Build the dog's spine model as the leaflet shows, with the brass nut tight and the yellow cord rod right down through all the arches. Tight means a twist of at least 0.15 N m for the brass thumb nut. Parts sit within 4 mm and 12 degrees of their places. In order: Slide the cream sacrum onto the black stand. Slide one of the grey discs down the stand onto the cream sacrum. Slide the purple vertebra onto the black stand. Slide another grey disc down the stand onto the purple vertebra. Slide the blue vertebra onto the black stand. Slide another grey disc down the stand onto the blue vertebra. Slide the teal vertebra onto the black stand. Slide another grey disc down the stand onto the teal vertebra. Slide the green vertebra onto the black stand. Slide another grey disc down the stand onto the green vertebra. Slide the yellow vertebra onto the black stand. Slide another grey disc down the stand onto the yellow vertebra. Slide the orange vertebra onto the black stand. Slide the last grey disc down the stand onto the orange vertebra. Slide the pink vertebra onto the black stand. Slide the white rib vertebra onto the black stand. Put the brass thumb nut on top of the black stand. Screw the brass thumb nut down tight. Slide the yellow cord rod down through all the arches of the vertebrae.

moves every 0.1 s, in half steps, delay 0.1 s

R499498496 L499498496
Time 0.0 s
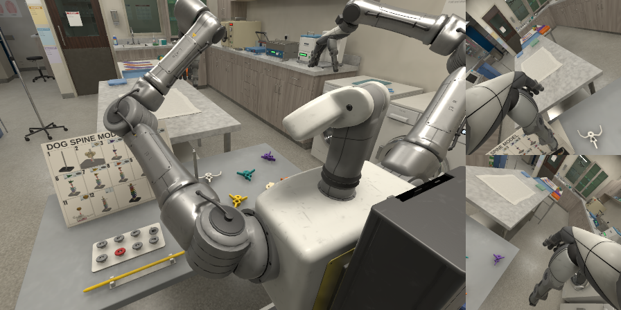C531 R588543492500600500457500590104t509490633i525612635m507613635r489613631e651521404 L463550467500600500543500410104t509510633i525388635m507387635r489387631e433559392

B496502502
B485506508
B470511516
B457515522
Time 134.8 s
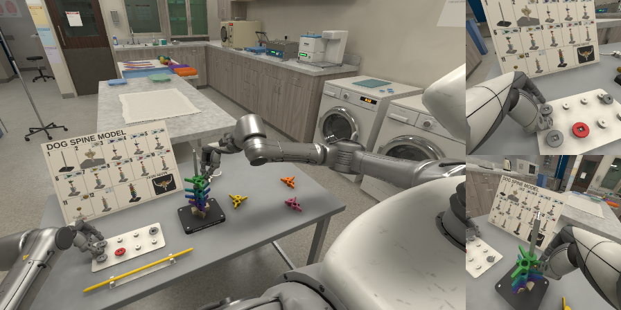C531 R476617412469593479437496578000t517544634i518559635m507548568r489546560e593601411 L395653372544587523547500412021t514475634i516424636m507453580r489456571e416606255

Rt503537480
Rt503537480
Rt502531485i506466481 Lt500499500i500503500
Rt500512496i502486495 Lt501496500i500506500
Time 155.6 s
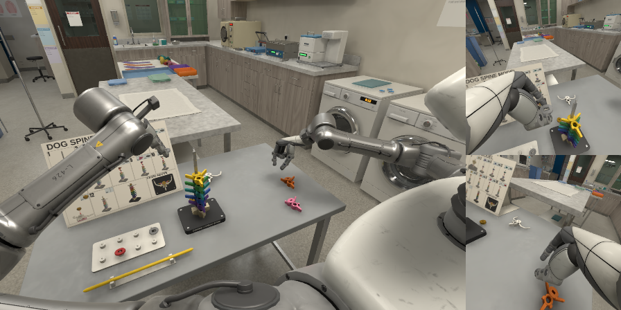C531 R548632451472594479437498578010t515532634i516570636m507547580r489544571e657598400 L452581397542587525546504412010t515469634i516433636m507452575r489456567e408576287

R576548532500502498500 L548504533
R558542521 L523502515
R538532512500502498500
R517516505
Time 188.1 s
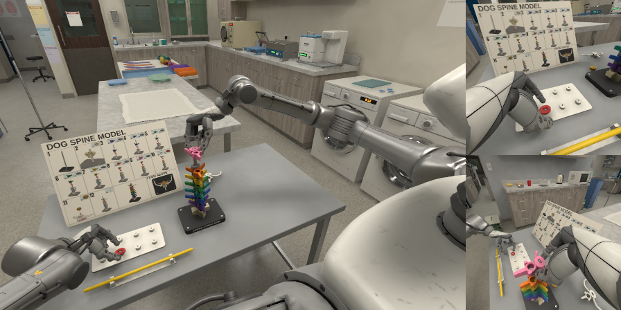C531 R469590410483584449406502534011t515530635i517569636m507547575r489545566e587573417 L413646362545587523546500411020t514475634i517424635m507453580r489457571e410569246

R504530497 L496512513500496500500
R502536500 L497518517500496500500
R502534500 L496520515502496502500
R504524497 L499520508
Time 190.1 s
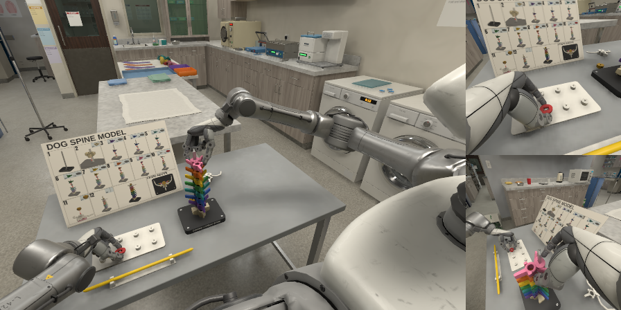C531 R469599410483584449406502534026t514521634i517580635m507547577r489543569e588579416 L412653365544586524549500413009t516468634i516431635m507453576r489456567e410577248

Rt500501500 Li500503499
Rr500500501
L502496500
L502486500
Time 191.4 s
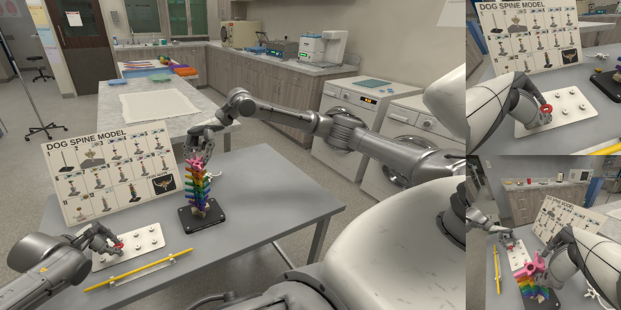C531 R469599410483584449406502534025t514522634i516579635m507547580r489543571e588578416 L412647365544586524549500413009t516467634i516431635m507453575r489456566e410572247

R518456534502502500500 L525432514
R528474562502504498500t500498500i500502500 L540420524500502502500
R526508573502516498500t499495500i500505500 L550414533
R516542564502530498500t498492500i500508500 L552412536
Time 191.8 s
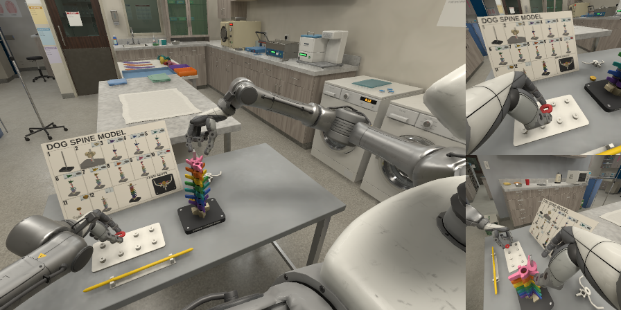C531 R472592417483585450407502536026t514522634i516580635m507547580r489543571e589575417 L416635368543587524548500412009t516467634i516431635m507453575r489456566e410567248

R508562551504536497500t498490500i500510500 L552410536502502500500
R505566544506538497500t498489500i500511500 L552410536
R505568542506540499500t498489500i500511500e514534498 L552410536
R505570542504540499500t498491500i500509500 L554410536500502500500
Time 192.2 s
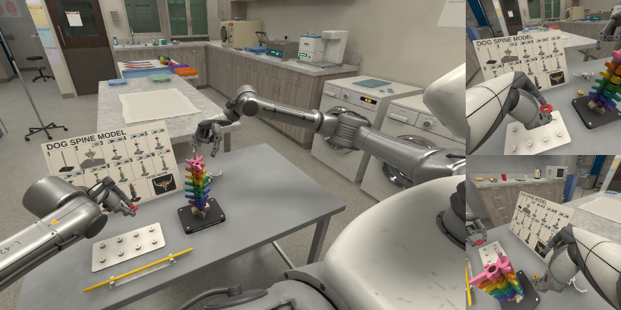C531 R473603429474586457418503556043t512510634i516592635m507547580r489543571e593580417 L426616376543587525547501412009t516467634i516431635m507453575r489456566e409564252

R505570542504538497500 L554410536500504500500
R502570540506538497500 L552410536t500496499
R502568540506540497500 L552412536502502500500e495488558
R502570540506540499500 L554414536502502500500
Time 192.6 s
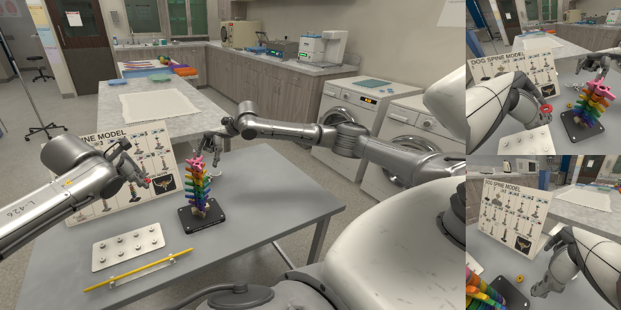C531 R473620441464588469439503579056t511501634i516601636m507547580r489543571e594590415 L438596385544587524546501411009t516467634i516431635m507453575r489456566e407562265

R502570540506540499500 L560422543t500496499
R502570540506538497500 L569438550502502500500t500496499
R501568542504538497500 L574466559t500496499
R501562544504538497500 L575490561t500496499
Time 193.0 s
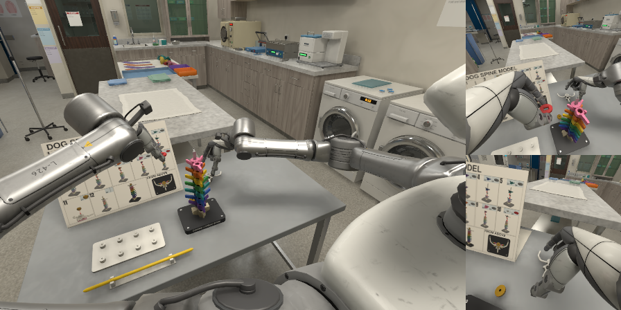C531 R473632449459589481461502592056t511501634i516601635m507547580r489543571e591597412 L449582394544586524545502411009t516467634i516431635m507453575r489456566e407561277

R502552540504534497500e463524482 L560502549502502502500t500496499
R501536530504526497500 L544504532t499496499
R500518514 L524502512t499496499
R500504502502504500500 Lt499496499
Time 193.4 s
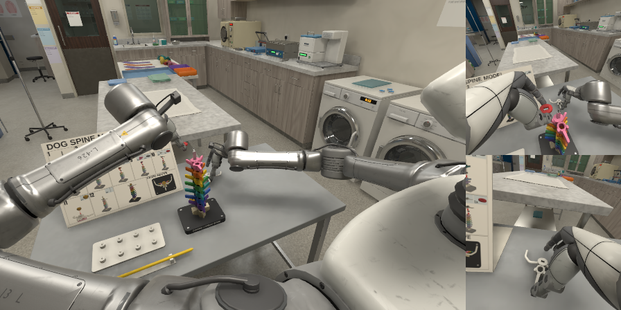C531 R473644459458591492484501599056t511501634i516601636m507547580r489543571e584603408 L462582405544587524544503410009t516467634i516431635m507453575r489456566e409566294

Lt499496499
Lt499496499
L504498501t499496499
L515498506t499496499
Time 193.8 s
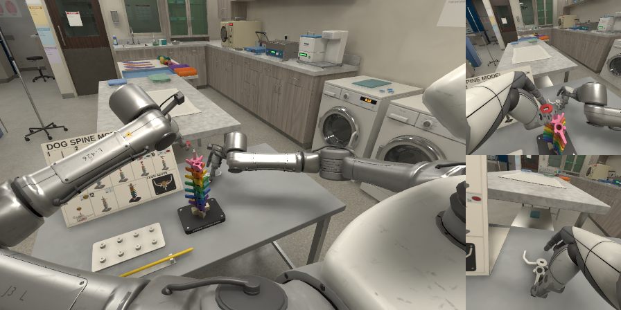C531 R473645459458591493485500599056t511501634i516601636m507547580r489543571e583603408 L462582405544586525544503410009t516467634i516431635m507453575r489456566e409566294

L528500510500498498500t499496499
L532504511t499496499
L526508508t499496499
L515510504502500500500t499496499
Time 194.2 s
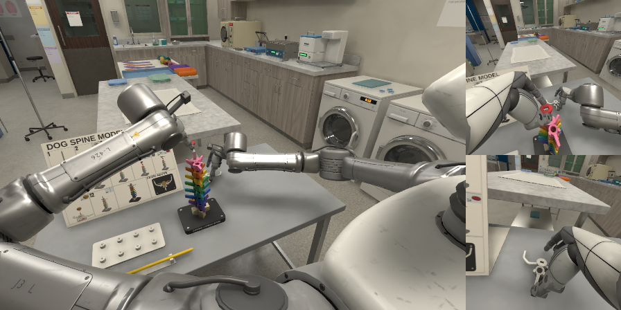C531 R473645459458591493485500599056t511501634i516601636m507547580r489543571e583603408 L467583407545586525545503411009t516467634i516431635m507453575r489456566e410568299

L506512501t499496499
L504516497t499496499
L504518497t499496499
L504518499t499496499
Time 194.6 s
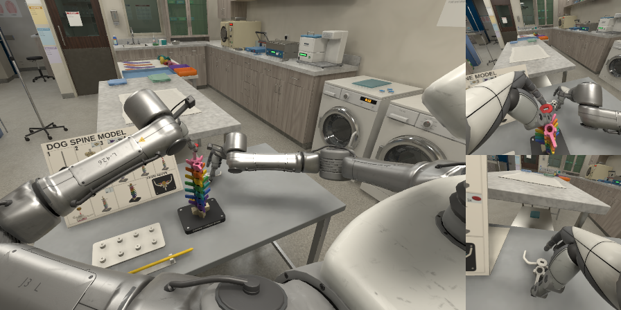C531 R473645459458591493485500599056t511501634i516601636m507547580r489543571e583603408 L468586407545586526545503411009t516467634i516431635m507453575r489456566e410571299

L504520499t499496499
L502520500t499496499
L502516498t499496499
L502508500t499496499
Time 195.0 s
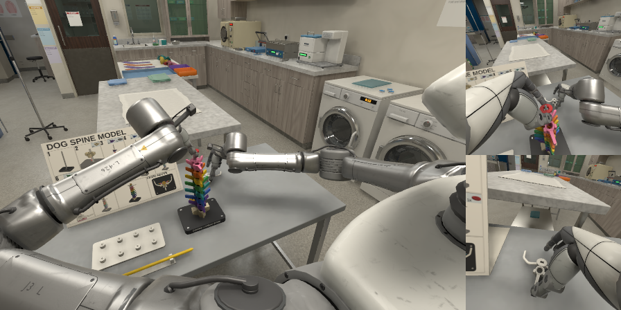C531 R473645459458591493485500599056t511501634i516601636m507547580r489543571e583603408 L468590408545586526545503411009t516467634i516431635m507453575r489456566e410573298

L504502499t499496499
Lt499496499i501504499
Lt499496499
R504500497 L502500498t499496499
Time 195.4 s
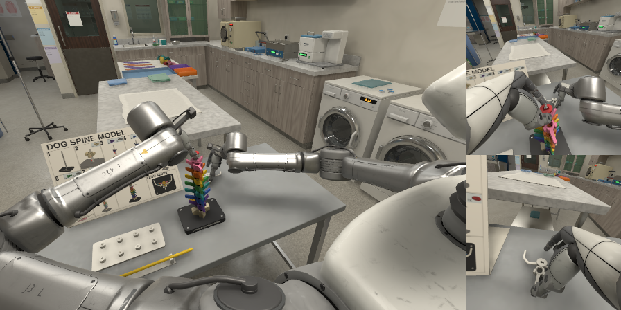C531 R473645459458591493485500599056t511501634i516601636m507547580r489543571e583603408 L468591408545586526545503411009t516467634i517431635m507453575r489456566e410574298

R502512500500502500500 L502506498t499496499
R500524500 L504514499t499496499e500504500
R500530498 L504518499t499496499e500504500
R502528498 L502514500t499496499e503512504
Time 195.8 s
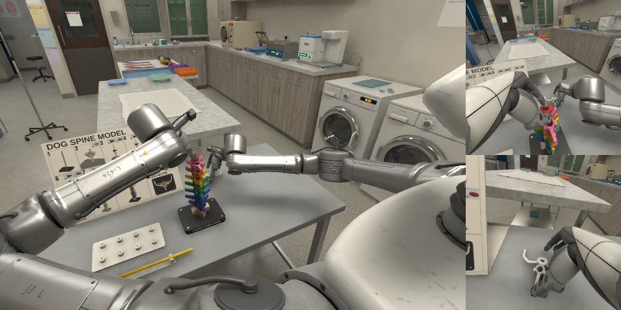C531 R473648460458591494486500599056t511501634i516601636m507547580r489543571e583606407 L468594408545586525545503411009t516467634i517431635m507453575r489456566e410574298

R504524497 Lt499496499e503508506
R504520499 L504500497t499495499
Lt499495499
R502502500 Lt499496499
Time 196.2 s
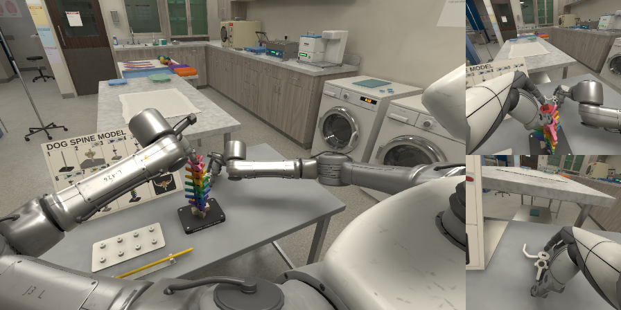C531 R473654459458591494486500599056t511501634i516601636m507547580r489543571e582608406 L468595407545586526545503411009t516467634i517431635m507453575r489456566e410575298

Lt499496499
Rt500502500i500497500 Lt499498500i500502500
Rt501505500i500494500 Lt500499500i500501500
Rt501508500i500491500 Lt500501500i500499500
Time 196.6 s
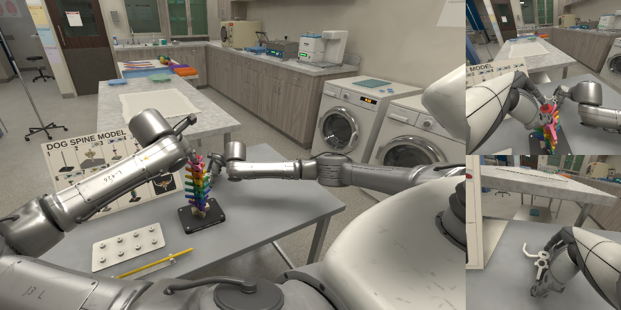C531 R473654460458591494486500599054t511502634i516599636m507547580r489543571e582608406 L468595407545586526545503411010t516468635i517430635m507453575r489456566e410575298

Rt501510500i500490500
Rt501509500i500496500 Lt500501500i500499500
Rt499498500 Lt500501500i500499500
Rt500501500i501495500m500500499r500500498 Lt499505500i500496500
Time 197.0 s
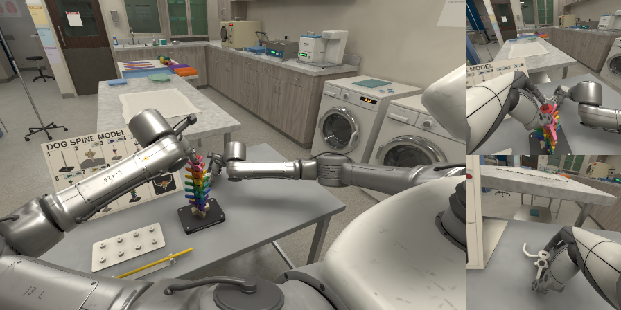C531 R473654460458591494486500599043t512510634i516592635m507547580r489543571e582608406 L468595407545586526545503411011t515469635i517429635m507453575r489456566e410575298

Rm500500497r500500497 Lt499506500i500495500m500500502r500501502
Rt500503500i501497500m500500496r500500497 Lr500501504
Rt500504500i500498500r500500497 Li500499500m500500502
Rt500504500m500500497r500501498 Li499500500m500500502r500500502
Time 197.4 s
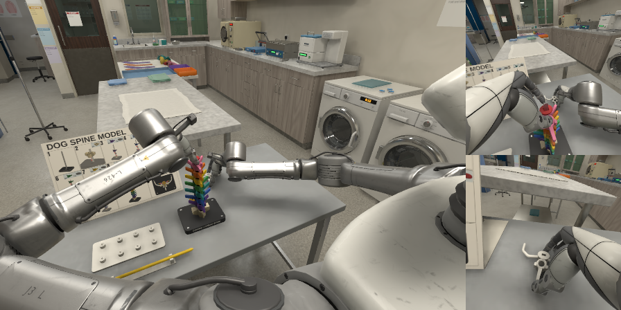C531 R473654460458591494486500599044t512508634i517590636m507547576r489543568e582608406 L468595407545586526545503411019t515474634i517424635m507453577r489457569e410575298

Rt500504500r500501498 Lm500500502r500500501
Ri500497500 Lm500500502r500500501
Lt500501499m500500502
R502492498
R502480498
R502472500 Lt500501500
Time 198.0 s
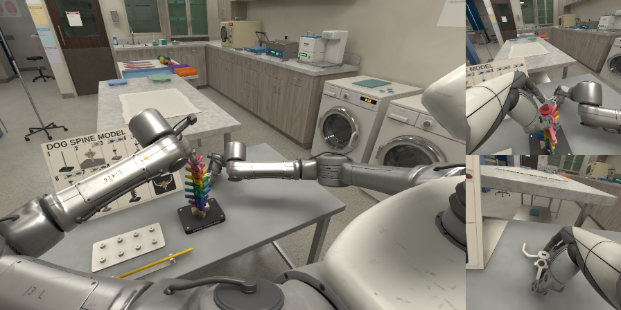C531 R473654459458591494486500599044t512509634i516590636m507547574r489544566e582608406 L468595407545586526545503411019t515474634i516424635m507454580r489457571e410575298

R504470499 Lt500500501
R504478499
R502488498
hold
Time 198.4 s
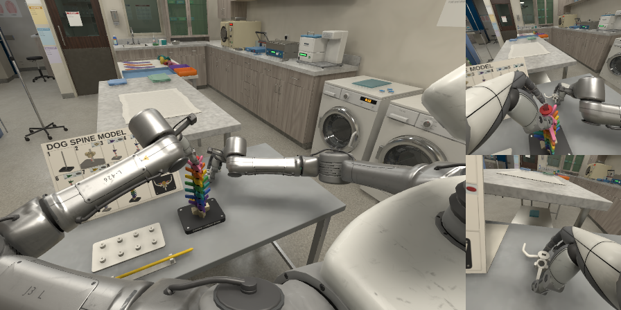C531 R473649460458591494486500599044t512509634i516590636m507547574r489544566e583606407 L468595407545586526545503411019t515474634i516424635m507454580r489457571e410575298

L502498500
Lt500501500
hold
hold
R502476498 L504482497
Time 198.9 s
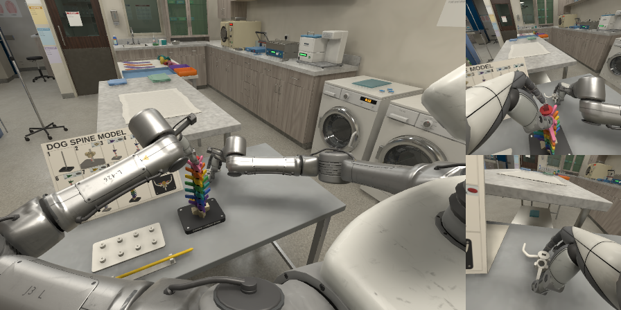C531 R473648459458591494486500599044t512509634i516590636m507547574r489544566e583606407 L468595408545586526545503411019t514474634i516424635m507454580r489457571e410575298

R503452495e500474512 L497466496
R502426486500498500500e505460517 L475462486
R502408473500494500500 L449468474498502502500
R498396464500492500500 L428476465497508505500
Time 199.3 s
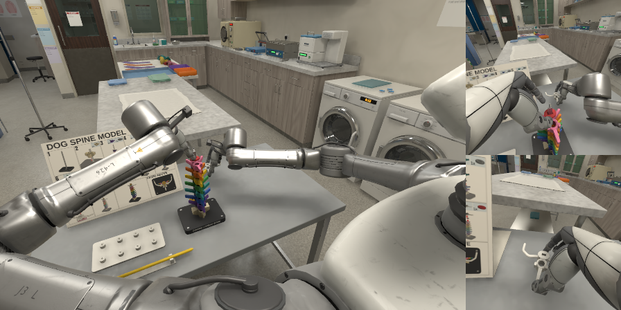C531 R473635457458591493484500599044t512509634i516590636m507547574r489544566e584599410 L462589405544586525544503410019t514475634i516424635m507454580r489457571e409570293

R498394460500492500500 L415484465495514509500
R497394458500492498500 L412492467494520513500
R500394462498492498500e494442515 L414496469492522515500
R500394462498492498500e494438513 L418496470492524515500
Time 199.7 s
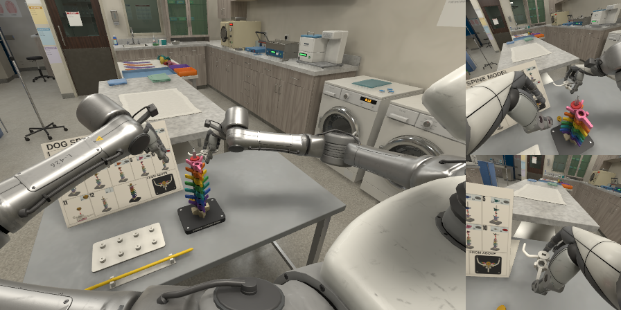C531 R472616449459591492479500598044t512509634i516590636m507547574r489544566e585592413 L446587398541590517534503406019t514475634i516424635m507454580r489457571e407564283

R500394460500492500500e487442510 L425496472492522513500
R500394460500492500500e487442508 L440496477494518511500
R500394460498492498500 L461496484495512509500
R502398451498492498500 L483496493
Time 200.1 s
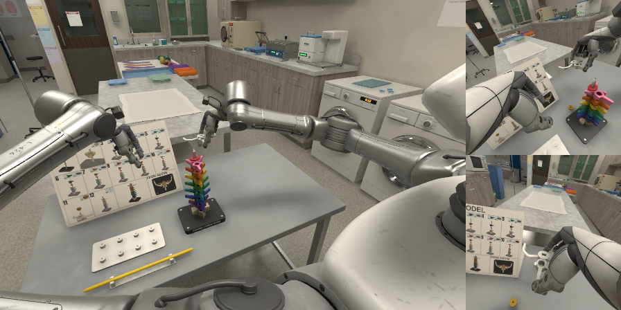C531 R471594441459591489474500597044t512509634i516590636m507547574r489544566e584580415 L431587393535593507520500402019t514475634i516424635m507454580r489457571e407559277

R506408438500492500500
R513440419500492500500
R519470404500490500500e502488502
R524492397500492498500
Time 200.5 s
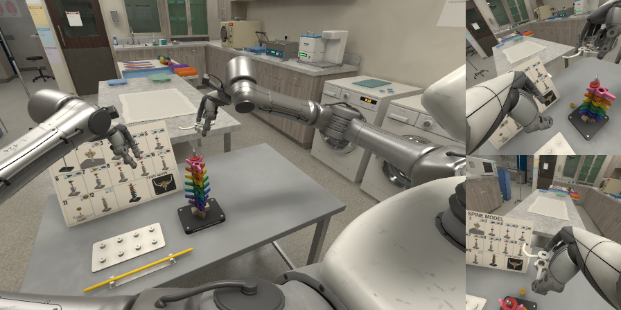C531 R473578426460591487469500595044t512509634i516590636m507547574r489544566e583571416 L429587392534594506519500402019t514475634i516424635m507454580r489457571e407559277

R524502399498492498500
R519506418
R514504445498496498500
R510502472
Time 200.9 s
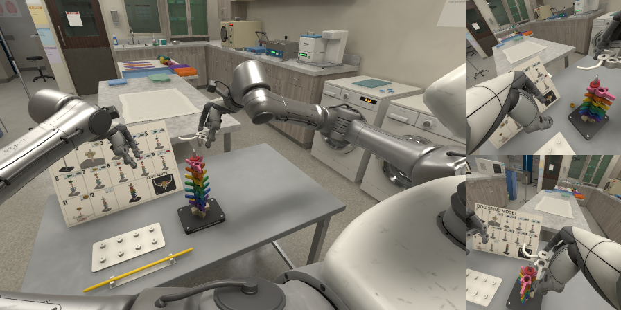C531 R477579408461591485465500594044t512509634i516590636m507547574r489544566e583572416 L429587392534594506519500402019t514475634i516424635m507454580r489457571e407559277

hold
R504500497500498500500
hold
hold
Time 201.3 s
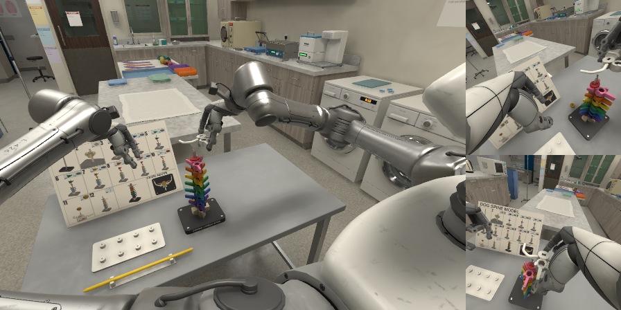C531 R478579406462591485464500593044t512509634i516590636m507547574r489544566e583573416 L429587392534594506519500402019t514475634i516424635m507454580r489457571e407559277

R487500492
R472504488498500502500
R470508487 L502498498
R480512491
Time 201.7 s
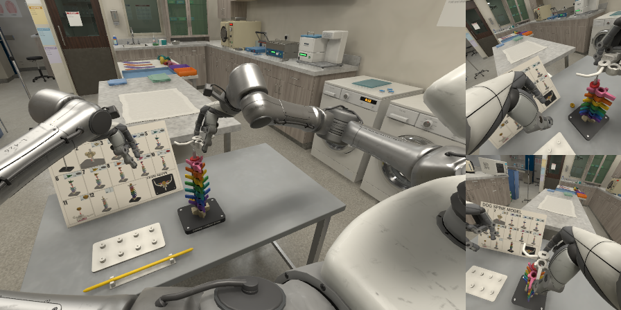C531 R473580404461591484464501593044t512509634i516590636m507547574r489544566e579573414 L429587392534594506519500402019t514475634i516424635m507454580r489457571e407559277

R491516493
R500520498t502504500
R504524499t502504500e506512501
R504524499t502503500
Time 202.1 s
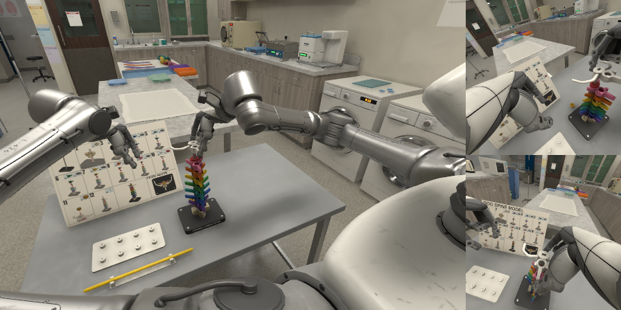C531 R471585403461591484464501593043t512509634i516590636m507547574r489544566e578576414 L429587392534594506519500402019t514475634i516424635m507454580r489457571e407559277

R504520499t502503500
R504514499t502503500
R504508497t502504500
Rt502504500
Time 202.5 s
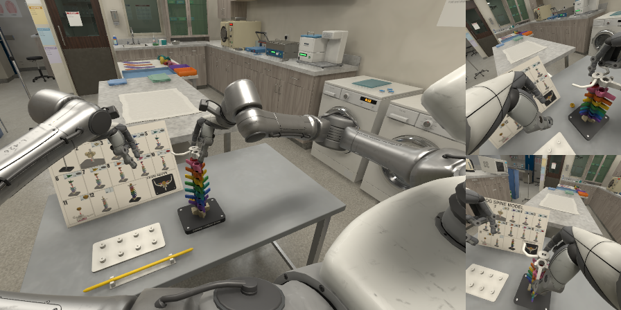C531 R472589403461591484464501593043t512509634i516590636m507547574r489544566e579578414 L429587392534594506519500402019t514475634i516424635m507454580r489457571e407559277

Rt502503500
R502498500t502503500
Rt502503500
R502504500t502503500i499496500
R504508499t502503500
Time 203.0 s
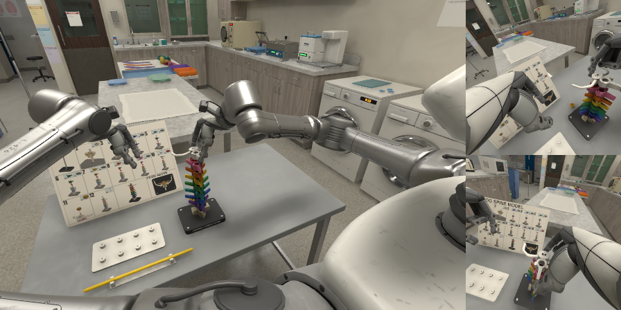C531 R471589403461591484464501593043t512509634i516590636m507547574r489544566e579578414 L429587392534594506519500402019t514475634i516424635m507454580r489457571e407559277

R504510499t502503500i500496500
R504508497t502503500i501497500
R502504498t500501500i500499500
Rt500499500i500501500
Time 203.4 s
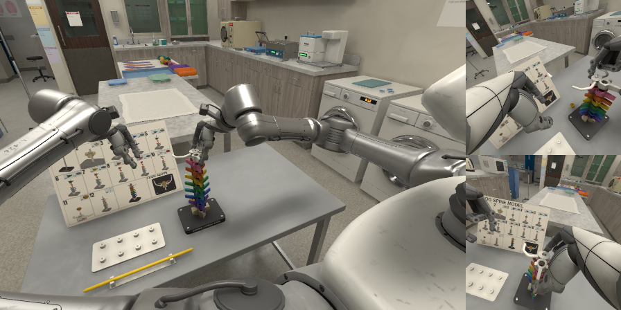C531 R471591403461591484464501593043t512509634i516590636m507547574r489544566e579579414 L429587392534594506519500402019t514475634i516424635m507454580r489457571e407559277

R504498499
Rt500499500i500501500
Rt500499500i500501500
Rt500497500i500503500
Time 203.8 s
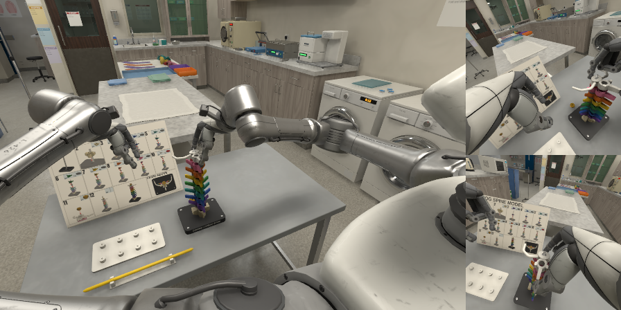C531 R471591403461591484464501593045t512508634i516591636m507547574r489544566e580580414 L429587392534594506519500402019t514475634i516424635m507454580r489457571e407559277

Rt499494500i500508500m500500502r500500502
Rm500500504r500499503
Rt500498500m500500505r500499504
hold
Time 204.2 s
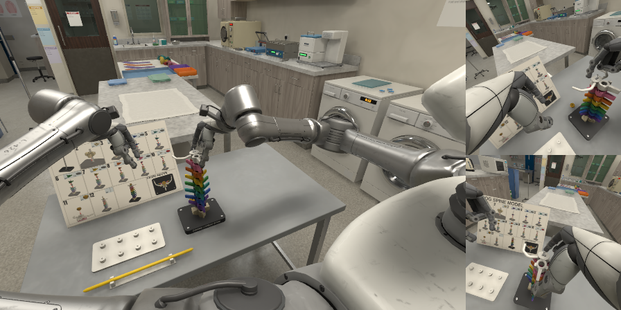C531 R471591403461591484464501593055t511502634i516599636m507547577r489544568e580580414 L429587392534594506519500402019t514475634i516424635m507454580r489457571e407559277

Rr500500502
Ri501500500
Rt500499500m499500501r500500501
hold
R502496498 L504500499500502500500t500502500i500499500
R504482499 L506514509500508500500
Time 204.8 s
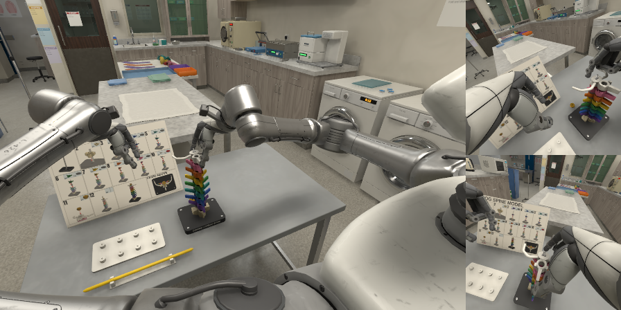C531 R471591403461591484464501593055t511502634i517599636m506547580r489543571e580580414 L429587392534594506519500402019t514475634i516424635m507454580r489457571e407559277

R511468502 L507534521500514500500i500499500
R536466512500498500500 L512558537500522498500
R563472526 L516576548501530496500
R580480542502490498500 L519586556501534496500
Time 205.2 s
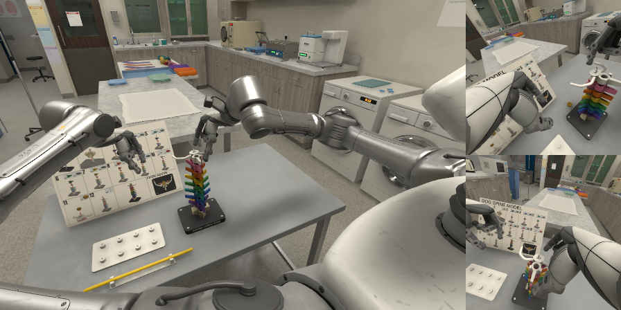C531 R478585406461591484463500593055t511502634i517599636m506547580r489543571e585577416 L431599399536593501502500400022t514476634i516423635m507453580r489457571e408567286

R581488554503482495500e594494517 L519588556499534496500
R578494560503476493500 L521588553499534496500
R577496561503472493500 L525586553501534496500
R573496561503472495500 L536584549501534496500
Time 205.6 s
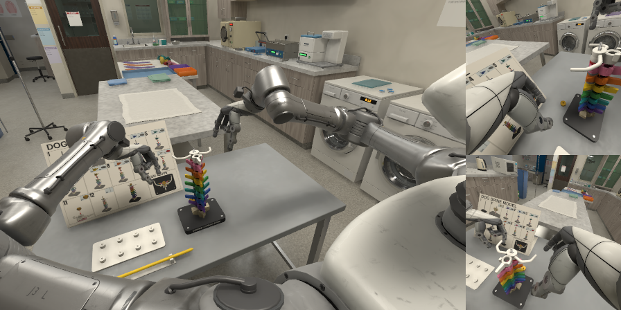C531 R492584417466592481451500587055t511502634i517599636m506547580r489543571e600576418 L434616409538592492480500402022t514476634i516423635m507453580r489457571e411577299

R568496558503474495500 L548580545499534496500
R556498544503480495500 L561574541500536498500
R539498528502486498500 L569570538500534498500e559532588
R520498513 L570570531500530498500e559530578
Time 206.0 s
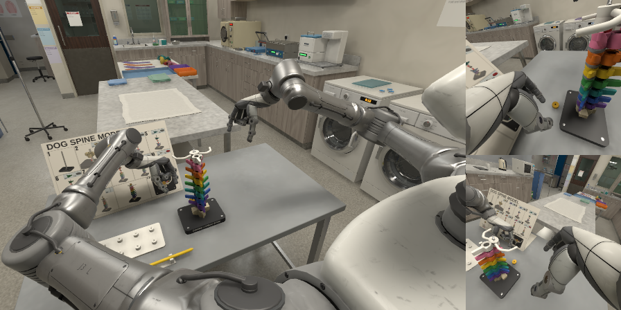C531 R505584428473594478436500577055t511502634i517599636m506547580r489543571e615575419 L445633419538591481455500411022t514476634i516423635m507453580r489457571e420587317

L565568524500524498500e557530566
R500498498 L549556514
L531538505500504500500
L514520500
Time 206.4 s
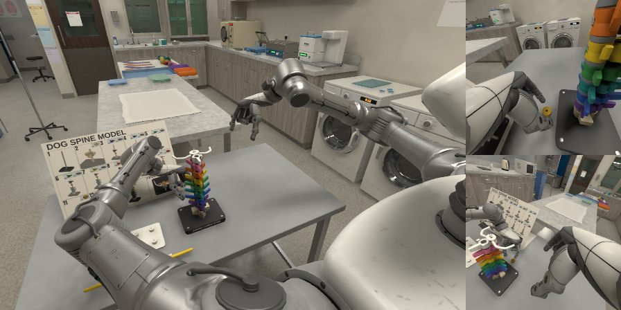C531 R506584429473594477435500576055t511502634i517599636m506547580r489543571e618575418 L456646423537590475443501418022t514476634i516423635m507453580r489457571e430593330

L504506497
hold
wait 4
R500500498 L499498496
hold
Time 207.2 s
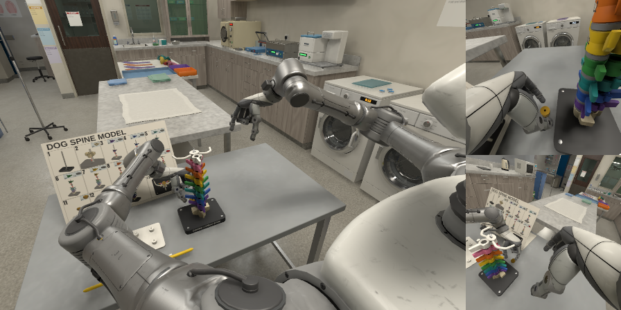C531 R506584429473594478435500576055t511502634i517599636m506547580r489543571e618575418 L457648424536590475443501418022t514476634i516423635m507453580r489457571e431595330

hold
hold
L507504507500502502500
L512510514
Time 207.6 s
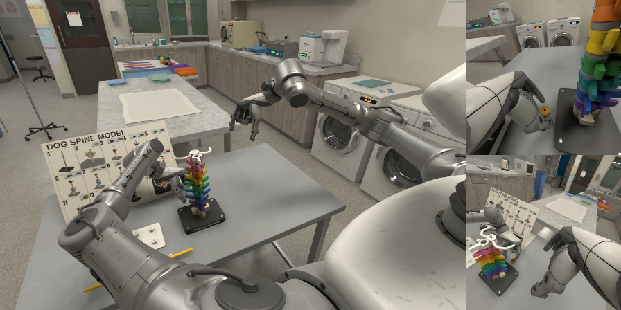C531 R506584429473594477435500576055t511502634i517599636m506547580r489543571e618575418 L457648423537590475443501418022t514476634i516423635m507453580r489457571e431595330

R502498498 L512518510500502500500
L507522503
L504522499
L502518498
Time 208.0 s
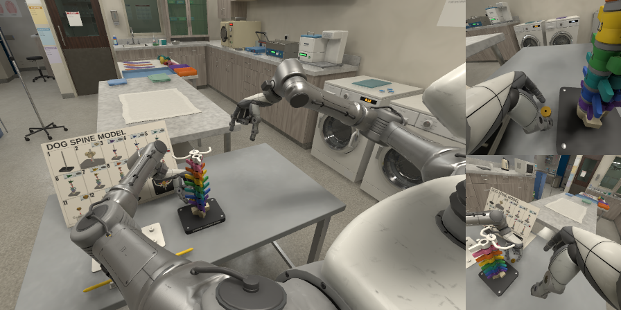C531 R506584429473594477435500576055t511502634i517599636m506547580r489543571e618575418 L459653426536590474442500419022t514476634i516423635m507453580r489457571e435597334

hold
L500502498
Lt500498500i500502500
Lt501494500i500505500
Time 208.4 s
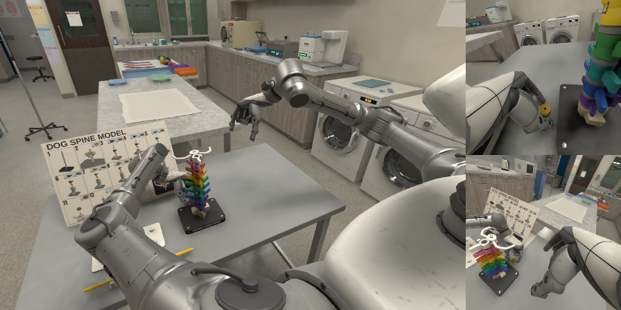C531 R506584429473594478435500576055t511502634i517599636m506547580r489543571e618575418 L459655426536590475442500419022t514476634i516423635m507453580r489457571e436598334

Lt501491500i500508500
Lt502489500i500510500
Lt500498499i500502499
Lt500495498i501506498m500500498r500500498
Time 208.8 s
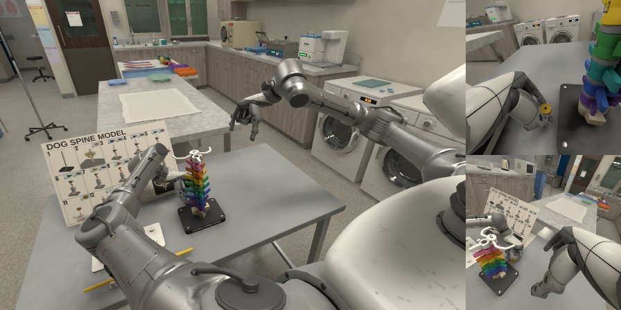C531 R506584429473594477435500576055t511502634i517599636m506547580r489543571e618575418 L458655426536590475442500419011t515469634i516430636m507453580r489457571e436598334

Lt500495498m500500496r500500497
Lt500496500i500503500r500500497
L502496498t500497500m500500497r500500497
L502486498m500500497r500499497
